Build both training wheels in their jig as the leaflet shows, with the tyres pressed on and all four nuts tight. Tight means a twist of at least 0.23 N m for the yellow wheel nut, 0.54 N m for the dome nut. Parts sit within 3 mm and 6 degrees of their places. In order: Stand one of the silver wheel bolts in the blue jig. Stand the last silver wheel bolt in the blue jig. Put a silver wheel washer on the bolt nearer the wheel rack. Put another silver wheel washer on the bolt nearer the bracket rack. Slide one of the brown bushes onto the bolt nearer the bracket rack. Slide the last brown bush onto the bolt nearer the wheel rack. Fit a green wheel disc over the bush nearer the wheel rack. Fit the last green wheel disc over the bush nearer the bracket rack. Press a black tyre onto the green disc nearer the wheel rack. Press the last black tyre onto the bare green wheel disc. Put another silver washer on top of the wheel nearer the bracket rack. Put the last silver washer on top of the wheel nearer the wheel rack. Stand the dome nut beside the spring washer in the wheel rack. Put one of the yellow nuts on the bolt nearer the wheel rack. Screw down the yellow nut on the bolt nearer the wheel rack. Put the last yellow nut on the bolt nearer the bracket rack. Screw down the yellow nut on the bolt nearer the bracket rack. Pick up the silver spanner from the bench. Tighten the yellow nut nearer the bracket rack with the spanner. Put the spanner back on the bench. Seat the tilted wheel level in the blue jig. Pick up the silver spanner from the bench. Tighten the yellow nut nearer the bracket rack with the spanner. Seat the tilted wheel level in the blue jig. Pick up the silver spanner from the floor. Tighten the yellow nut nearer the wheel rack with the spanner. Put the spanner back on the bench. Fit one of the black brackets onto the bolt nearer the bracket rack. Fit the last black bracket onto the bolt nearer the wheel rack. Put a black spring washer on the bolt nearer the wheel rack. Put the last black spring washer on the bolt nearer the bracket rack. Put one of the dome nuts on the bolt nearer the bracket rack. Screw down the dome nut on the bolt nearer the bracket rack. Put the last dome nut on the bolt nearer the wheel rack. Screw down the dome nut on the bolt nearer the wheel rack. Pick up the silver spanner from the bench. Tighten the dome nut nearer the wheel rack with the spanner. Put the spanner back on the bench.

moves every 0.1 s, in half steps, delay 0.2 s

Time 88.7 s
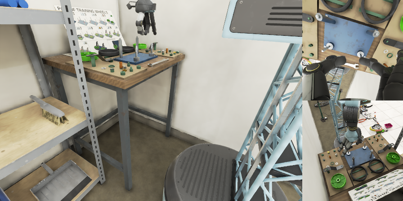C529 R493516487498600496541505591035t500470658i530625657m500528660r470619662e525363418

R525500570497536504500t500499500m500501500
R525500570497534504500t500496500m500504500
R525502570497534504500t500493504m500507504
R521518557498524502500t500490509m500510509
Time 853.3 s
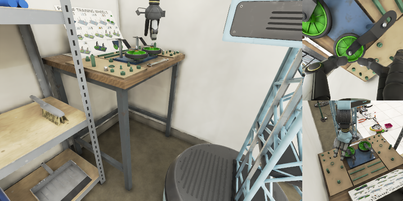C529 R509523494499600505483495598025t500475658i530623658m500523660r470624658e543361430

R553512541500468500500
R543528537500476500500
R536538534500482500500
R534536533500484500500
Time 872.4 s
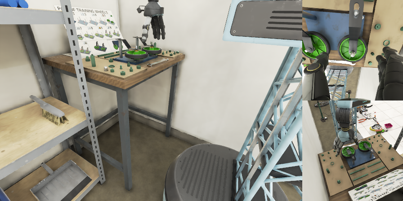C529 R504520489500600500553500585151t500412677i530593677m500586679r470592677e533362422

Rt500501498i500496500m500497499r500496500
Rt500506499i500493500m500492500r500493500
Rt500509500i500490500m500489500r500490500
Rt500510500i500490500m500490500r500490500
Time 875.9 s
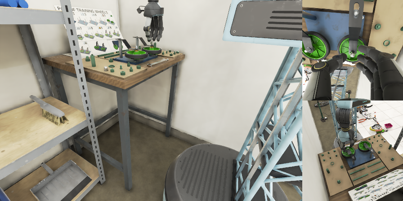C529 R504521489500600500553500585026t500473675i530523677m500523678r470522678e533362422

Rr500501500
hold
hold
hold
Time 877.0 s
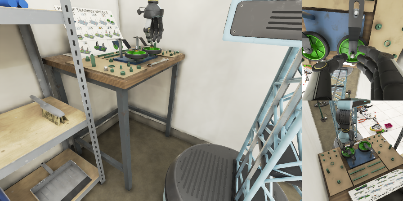C529 R504523489500600500553500585028t500473675i530525678m500524678r470524678e533363423

R500508500
R500508498
R498508500
R498508500
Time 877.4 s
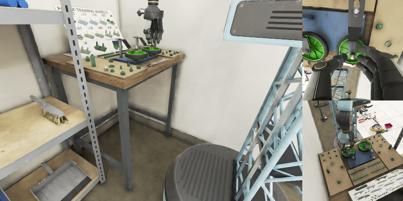C529 R504524489500600500553500585028t500473675i530525678m500524678r470524678e532364424

R500508500
hold
hold
hold
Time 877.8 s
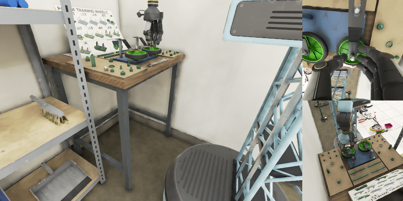C529 R504526489500600500553500585028t500473675i530525678m500524678r470524678e531365425

Rt500503500i500496500m500497500r500497500
Rt500504500i500495500m500495500r500496500
Ri500495500r500496500
Rt500504500i500495500m500495500r500496500
Rt500504500i500495500m500495500r500496500
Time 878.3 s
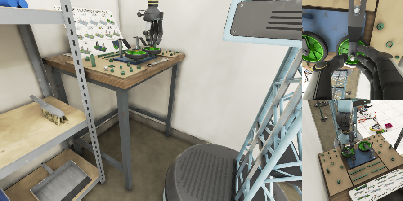C529 R504526489500600500553500585021t500476675i530521678m500520678r470521678e531364425

Rt500504500i500495500m500495500r500496500
Rt500504500i500494500m500501500r500496500
Rt500499501i500494500r500496501
Rt500498500i500494499r500496500
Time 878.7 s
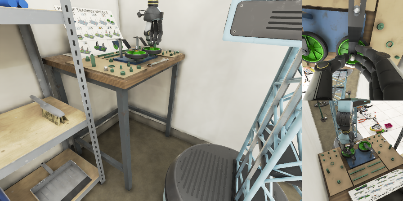C529 R504526489500600500553500585016t500479676i530515678m500518679r470517678e531364425

Ri500494500r500495500
Ri500495500r500494500
Rr500495500
Rr500495500
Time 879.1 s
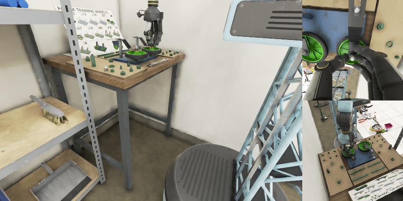C529 R504526489500600500553500585019t500477676i530508678m500519678r470512678e531364425

Rt500503499i500499499m500498499r500499499
Rt500507498i500498499m500496499r500499499
Rt500508498i500497499m500495499r500499499
Rm500496499r500499499
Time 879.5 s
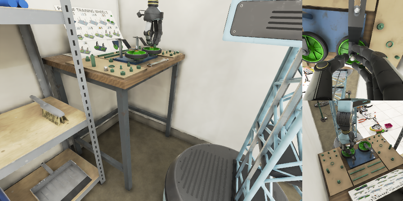C529 R504526489500600500553500585016t500479675i530506678m500519678r470508678e531364425

Ri500498499m500495498
hold
R502500500500508500500r500499500
R502500500500540500500m500494499
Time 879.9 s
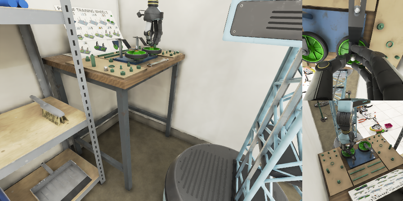C529 R504526489500600500553500585014t500481675i530503677m500519678r470507677e531364425

R500500500500574500500
R500500500500592500500
R500500502500596500500e466510477
R500500502500598500500
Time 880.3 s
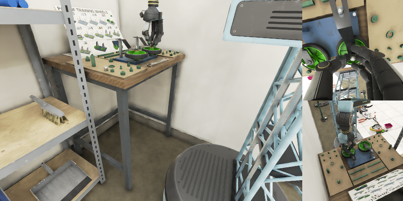C529 R504526489500600500583500555014t500481675i530503676m500519679r470506677e527366421

R500500500500598500500
R498500498500596498500
R500500500500596498500
R498500500500596500500
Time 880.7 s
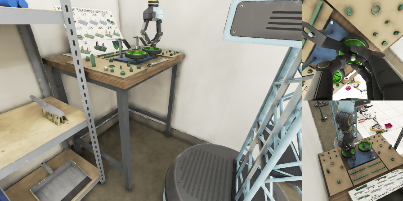C529 R504526489500600500599500490014t500481675i530503676m500518679r470506677e519368416

R500500500500596500500i500499500m500494498
R500500498500596500500
R500500500500590500500m500493497
R498500500500558500500
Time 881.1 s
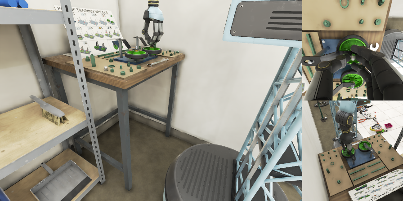C529 R504526489499600500571500429014t500481675i530503676m500519679r470506677e511372410

R500500500
R500500500500504498500
Rm500494498
hold
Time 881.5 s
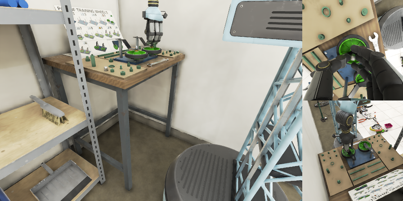C529 R504526489499600500550500413013t500481675i530502676m500518678r470506677e507374408

hold
Rt500502499m500497499
Rt500499500m500499500
Ri500501500m500501500r500501500
R502498500t500499500
Rt500499500i500502500m500501500r500502500
Rt500498500i500502500m500501500r500502500
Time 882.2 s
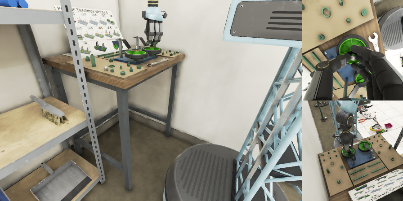C529 R504525489500600500550500413016t500480675i530502676m500519679r470507677e507374407

Rt500495500i500506500m500505499r500506500
Rt500491500i500514501m500508499r500514501
Ri500516501m500506499r500515501
Rt500495500i500516501m500503500
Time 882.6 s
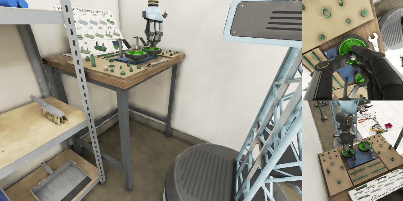C529 R504525489500600500550500413021t500478675i530506676m500522678r470510677e507374408

Rt500499500i500510501m500499500
Rt500501501
Rr500501500
hold
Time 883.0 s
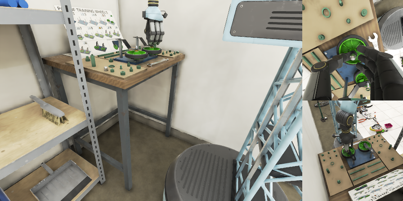C529 R504525489500600500550500413031t500472675i530523678m500526678r470523678e507374408

Rt500501500
R498500498
R498498498500478500500
R500498500500438500500
R502500502500406502500
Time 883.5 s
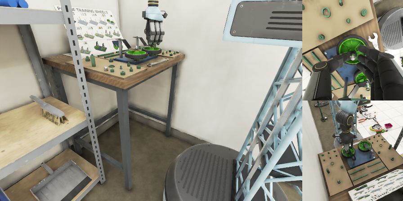C529 R504525489500600500554500416029t500473676i530524678m500525678r470524678e507374408

R502500502500396500500
R500498500500394500500
R498498498500392500500
R500500500500390500500
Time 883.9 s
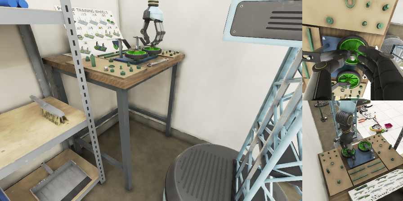C529 R504525489500600500595500470029t500473676i530524678m500525678r470524678e516369414

R502500500500390500500
R500498500498390500500
R500498500498390500500
R500500500500390502500
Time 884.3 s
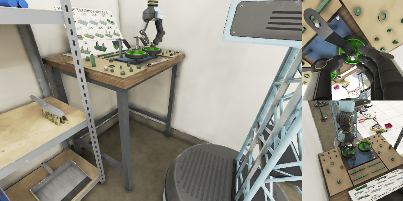C529 R504525489501600500589499546029t500473676i530524678m500525678r470524678e525366420

R502500500500390502500e554488537
R504498501500390500500
R500500500500390500500
R498502500498390500500
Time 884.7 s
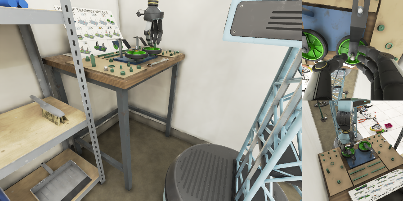C529 R505525490501600500530500595029t500473676i530524678m500525678r470524678e534364426

R500500500498390500500
R500500502500390500500
R500498500500390502500
R500498500500390502500
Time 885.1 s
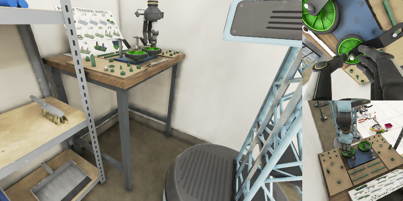C529 R504525490501600500454500589029t500473676i530524678m500525678r470524678e543363432

R502500500498390500500
R500500498500390500500
R498500500500390500500
R500500500500390500500
